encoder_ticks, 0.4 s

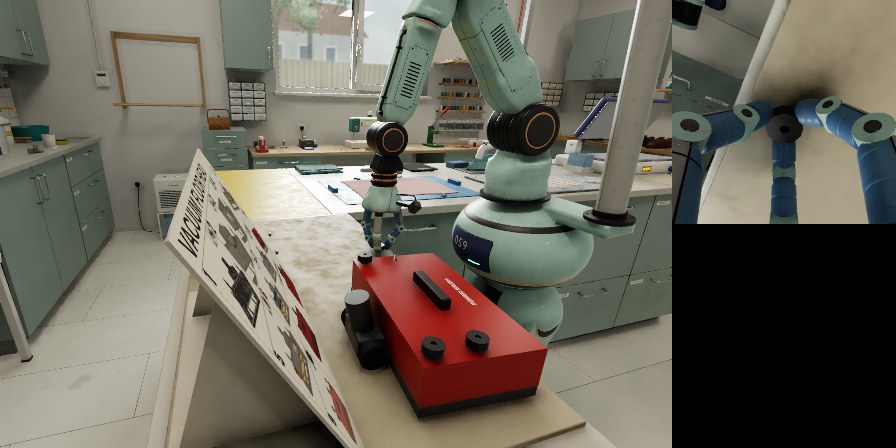R joints 3 26 134 1 15 1, 338 -16 26, 0 0 -100, 100 -7 0, 20, tips 0 -18 146, 15 8 147, -16 9 147. Torso joints 311. Base. Camera 690 705 353, -30 -90 -33, -95 31 2
2077,2340,3574,2055,2220,2060,20,0,-18,146,15,8,147,-16,9,147,311,0,0,2048

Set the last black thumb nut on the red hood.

2077,2333,3575,2055,2227,2061,5,0,-5,140,-1,0,138,1,0,138,311,0,0,2048
